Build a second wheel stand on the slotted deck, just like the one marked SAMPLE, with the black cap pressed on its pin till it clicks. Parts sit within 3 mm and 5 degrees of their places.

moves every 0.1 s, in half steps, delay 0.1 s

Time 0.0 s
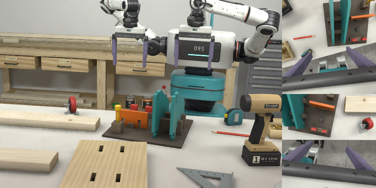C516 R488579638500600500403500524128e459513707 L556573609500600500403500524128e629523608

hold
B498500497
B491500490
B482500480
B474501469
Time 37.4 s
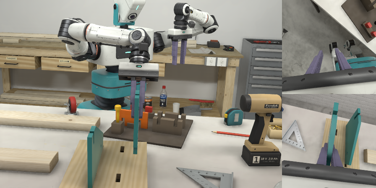C516 R497593501499583445400500501012e434536578 L549583679500600500424500435046e594537735

R456524423498500499500
R469522445
R478520463
R492520483
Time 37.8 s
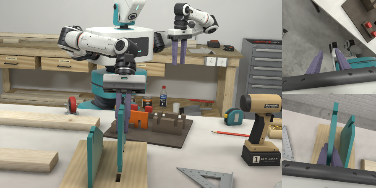C516 R488599485500583444400500500012e435543576 L549583679500600500424500435046e594537735

R500522496
R502514501
hold
hold
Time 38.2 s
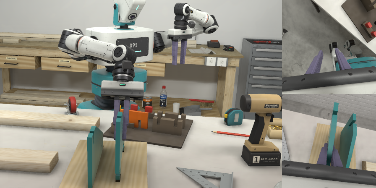C516 R487603484499583444400500501012e435545575 L549583679500600500424500435046e594537735

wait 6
R501502503
R501506503
R500508500502500501500
R500508500
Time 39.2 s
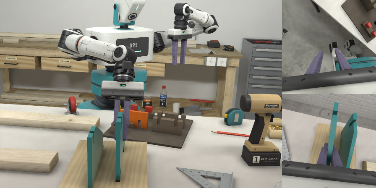C516 R487604484500583444400500501012e435545575 L549583679500600500424500435046e594537735

R502510501
R500510500
R500510500
R499508502
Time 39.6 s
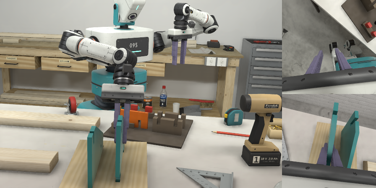C516 R487606484499583445400499501012e436547575 L549583679500600500424500435046e594537735

R499508502
R500508500
R500510500
R500508500
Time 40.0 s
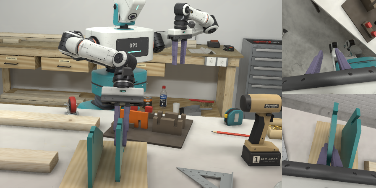C516 R487608484499583445400499501012e435547575 L549583679500600500424500435046e594537735

R500508500
R499508502
R499510502
R500510500
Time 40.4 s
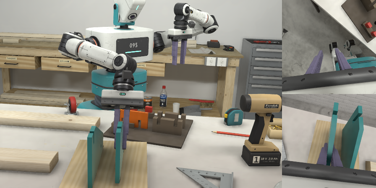C516 R487611484499583445400499501012e435548575 L549583679500600500424500435046e594537735

R500508500
R502504501
hold
R501500498
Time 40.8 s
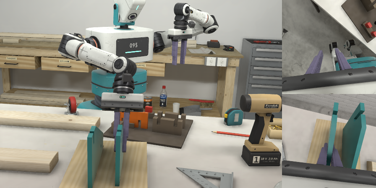C516 R487613484499583445400499501012e435549575 L549583679500600500424500435046e594537735

R500500496
R501500491
R500500488
R499500490
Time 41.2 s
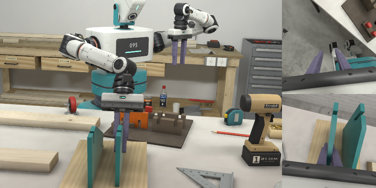C516 R487613483499583445400499501012e436550575 L549583679500600500424500435046e594537735

R501500491
R501500491
R501500491
R500500493
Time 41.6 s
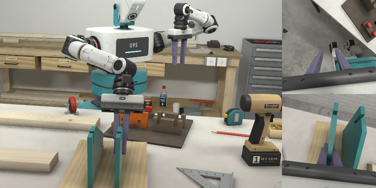C516 R487613481499583444400499501012e439551575 L549583679500600500424500435046e594537735

R500500496
hold
hold
R500500500500500500528
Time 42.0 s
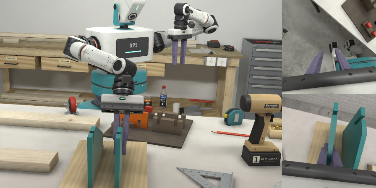C516 R487613480499583445400499501012e440551575 L549583679500600500424500435046e594537735

R502500501
hold
R502498501
hold
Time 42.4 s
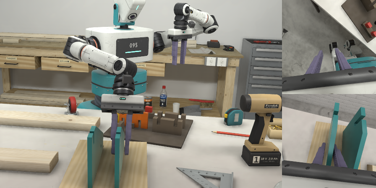C516 R488613480499583444400499501037e440551575 L549583679500600500424500435046e594537735

R499498502
R500482512
R498462525
R499440539
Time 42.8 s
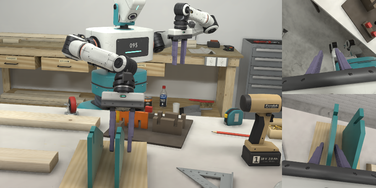C516 R488610482499583444400499501040e439550575 L549583679500600500424500435046e594537735

R499426551
R499426561e458448514
R502438572
R505456590
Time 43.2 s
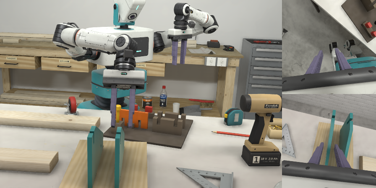C516 R488595494499583444400500501040e430540577 L549583679500600500424500435046e594537735

R505472609503500499500
R507486620507500500500
R510500627512502500500
R512510628516502501500e491482511
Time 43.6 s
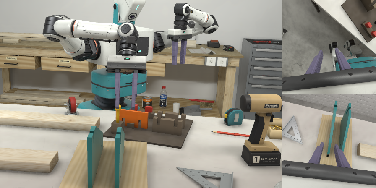C516 R490589518500584446400500500040e420534580 L549583679500600500424500435046e594537735

R513514626518502502500e499482509
R514516627519504500500e507484507
R516518628521504501500
R518520629523502500500
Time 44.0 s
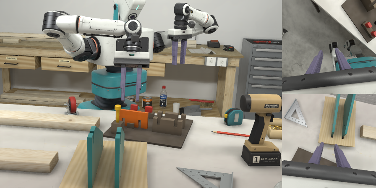C516 R493592546499590456400500503040e418530582 L549583679500600500424500435046e594537735

R519520628523502500500
R519522628523504500500
R521522629523504500500e535484505
R522518630524502499500e538484507
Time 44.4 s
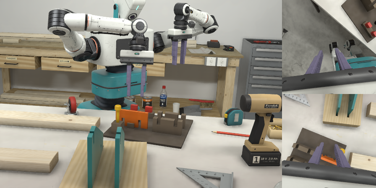C516 R497596574498595470400500505040e423528582 L549583679500600500424500435046e594537735

R524516631524502499500e542488505
R524516631524502499500e548490506
R525516629522502499500e551490509
R525514629522502499500e556490512
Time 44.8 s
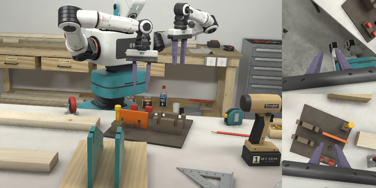C516 R502599602499599486400500506040e432524584 L549583679500600500424500435046e594537735

R526512625520502498500e559490516
R521510610515502498500e555490518
R517510593513502499500e548492518
R513508570
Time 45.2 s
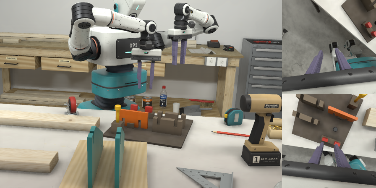C516 R507602627500600497400500508040e445521588 L549583679500600500424500435046e594537735

R508506548507500500500
R504502524
hold
hold
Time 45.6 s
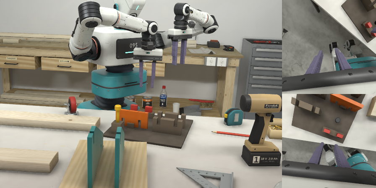C516 R509603635500600500400500508040e451520590 L549583679500600500424500435046e594537735

hold
B500500495
B500500481
B500500464
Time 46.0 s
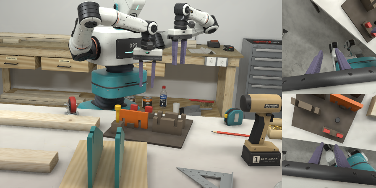C516 R508603635500600501400500510040e450520590 L549583678500600500423500436046e594537735

R498500499 L499500497 B500500451
B500500447
B500500453
B500500468
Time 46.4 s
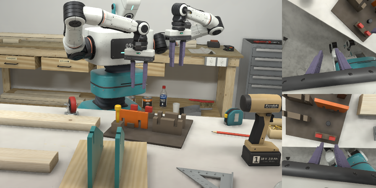C516 R498603629500600501403500524040e435520593 L544583666500600500415500448046e598537717

B500500486
R502500501 L501500503
hold
hold
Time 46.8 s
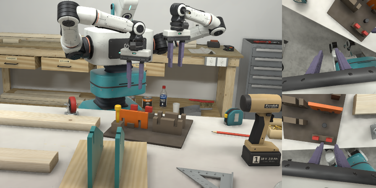C516 R495603628500600501404500528040e429520595 L543583663500600500412500452046e599537709

hold
R500502500 L500502500
R500510500e500510500 L500510500e500510500
R500526500e500528500 L500526500e500526500
R500540500e500540500 L500540500e500540500
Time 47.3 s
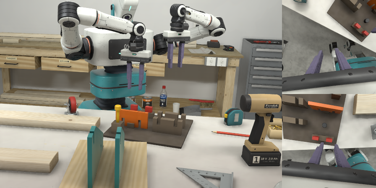C516 R495604628500600501404500528040e429521595 L543585664500600500413500451046e599538710

R500544500e500542500 L500544500e500544500
R500538500e499540502 L500538500e500540500
R500524500e499528502 L500524500e500528500
hold
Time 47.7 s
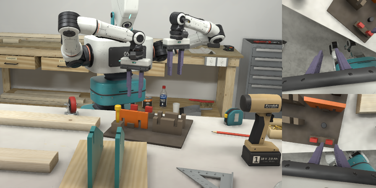C516 R495613628500600501404500528040e429530595 L543594664500600500413500451046e599547709

hold
hold
hold
hold
R500512500500500500506 L519506500
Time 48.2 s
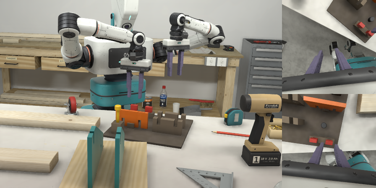C516 R495614628500600501404500528040e429531596 L543594663500600500413500452046e599548709

R498524499 L539514498
R500528500 L559524497
R500522500 L571530495
R500512500 L573530496
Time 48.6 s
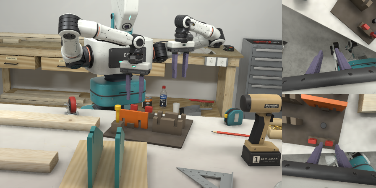C516 R495618628500600501404500528046e430533595 L551597663500600500413500452046e601553714

L565528498
L548522499
R500500500 L531516500
L516508501
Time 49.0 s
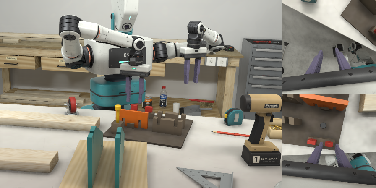C516 R495619628500600501404500528046e430534594 L565603662500600500413500452046e602560723

hold
hold
hold
R501518498
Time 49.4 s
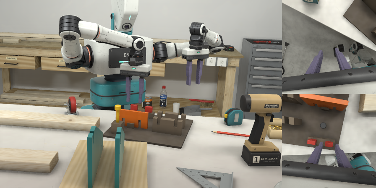C516 R495619628500600501404500528046e430534594 L567605662500600500413500452046e602561724

R501536498
R500540500
R500534500500500500460
R500520500500500500460
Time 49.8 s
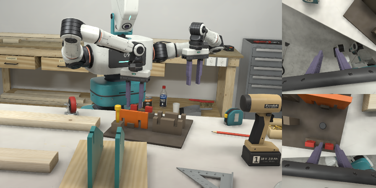C516 R495626628500600501404500528046e432536593 L567604662500600500413500452046e602561724

R500508500500500500460
hold
hold
R500500500500500500490
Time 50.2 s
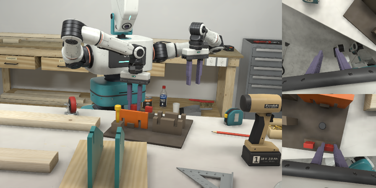C516 R495628628500600501404499528031e433537592 L567604662500600500413500452046e602561724

R500496500500500500490
R500478500500500500490e495484508
R501460498
R499450494
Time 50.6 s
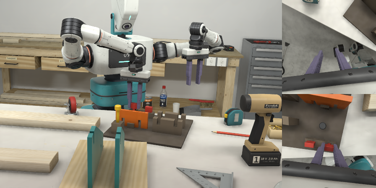C516 R495625628500600501404500528031e433536593 L567604662500600500413500452046e602561724

R496448481
R493446451499496502500
R493444425497494501500
R492450403497492501500
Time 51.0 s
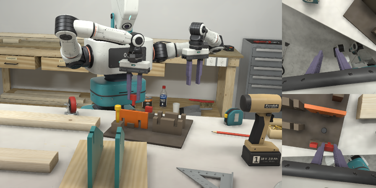C516 R494613620500600500403500526031e426534594 L567604662500600500413500452046e602561724

R494458390497490501500e465510492
R492468384499490502500e474512493
R492474381497488501500e484516492
R491482379496488500500e489518491
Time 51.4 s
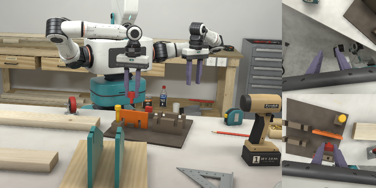C516 R492604596500600500402500519031e418536592 L567605662500600500413500452046e603561724

R488486379496488500500e496518491
R484490379497488501500e501518491
R480494378497488501500e506518490
R471500380497490501500e508518491
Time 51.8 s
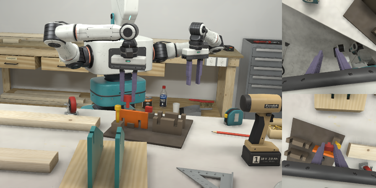C516 R489601569500600500400500509031e417541590 L567604662500600500413500452046e602561724

R466504382497490501500
R462508384497490501500
R456516390499492502500
R450528395
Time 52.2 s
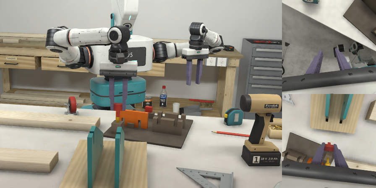C516 R480602544500600500400500502031e419545587 L567604662500600500413500452046e602561724

R452540404
R462554424497500501500
R477560446
R491552466
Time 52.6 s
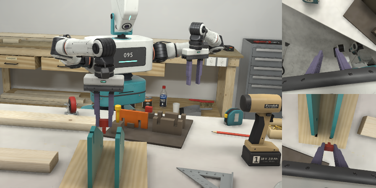C516 R470611526500600501400500501031e425553585 L567604662500600500413500452046e602561724

R497538482
R500520493
R501508498500500500500
hold
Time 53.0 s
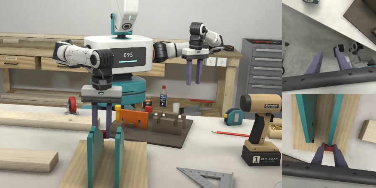C516 R470618522500600500400500501031e427558584 L567604662500600500413500452046e602561724

hold
hold
R501502498
R501504498
R499506497
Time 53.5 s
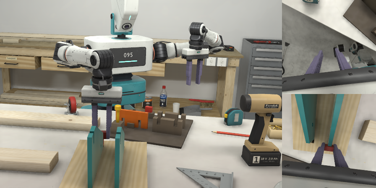C516 R470619522500600500400500501031e427558584 L567604662500600500413500452046e602561724

R499508497
R501510498
R500510500
R500510500
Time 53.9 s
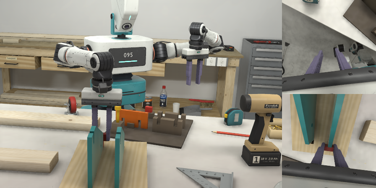C516 R470620522500600500400500501031e428559584 L567604662500600500413500452046e602561724

R500512500
R501512498
R500510500
R500510500
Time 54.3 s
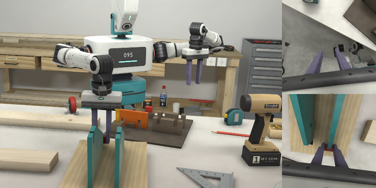C516 R470623522500600500400500501031e427560583 L567604662500600500413500452046e602561724

R501510498
R501510498
R501510498
R500510500
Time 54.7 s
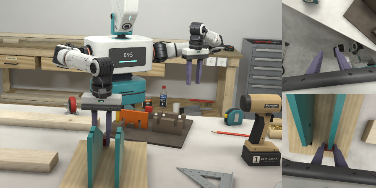C516 R470625522499600500400499501031e427561583 L567604662500600500413500452046e602561724

R500510500
hold
hold
R503502499500500500515
R503500499
